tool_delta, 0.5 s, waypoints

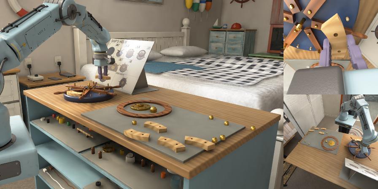R -202 236 1259, 0 100 -2, 55 1 83, 28. Base. Camera 332, 0 25 97, 100 -1 0

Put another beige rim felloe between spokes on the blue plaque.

R530528519499501499472 B500500500
